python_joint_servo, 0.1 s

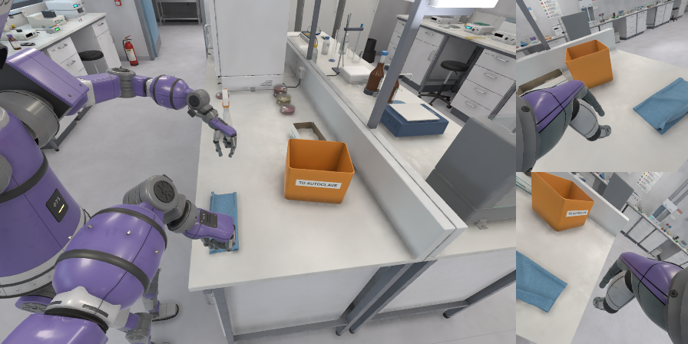R joints 99 49 -95 128 -132 79 -96, 430 -119 160, -2 0 -100, 100 0 -2, 10, tips 15 29 124, 15 66 125, 7 43 75, -10 40 66. L joints 48 74 -46 102 91 -45 9, 454 299 110, -8 -33 -94, -97 24 0, 11, tips 15 -28 124, 15 -66 126, 7 -44 74, -10 -40 66. Torso joints 523. Camera 474 -427 673, 11 73 -68, 99 -13 2
right.servo_j([1.720, 0.860, -1.661, 2.227, -2.296, 1.385, -1.684])
right.gripper.move(0.010)
right.move_thumb(0.015, 0.029, 0.124)
right.move_index(0.015, 0.066, 0.125)
right.move_middle(0.007, 0.043, 0.075)
right.move_ring(-0.010, 0.040, 0.066)
left.servo_j([0.833, 1.297, -0.808, 1.772, 1.585, -0.779, 0.149])
left.gripper.move(0.011)
left.move_thumb(0.015, -0.028, 0.124)
left.move_index(0.015, -0.066, 0.126)
left.move_middle(0.007, -0.044, 0.074)
left.move_ring(-0.010, -0.040, 0.066)
torso.move(0.523)

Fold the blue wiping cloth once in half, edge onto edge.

right.servo_j([1.733, 0.884, -1.653, 2.219, -2.274, 1.374, -1.716])
right.gripper.move(0.011)
right.move_index(0.015, 0.065, 0.125)
right.move_ring(-0.010, 0.040, 0.065)
left.servo_j([0.845, 1.284, -0.795, 1.718, 1.631, -0.810, 0.068])
left.move_thumb(0.015, -0.029, 0.125)
left.move_middle(0.006, -0.044, 0.074)
left.move_ring(-0.010, -0.040, 0.067)
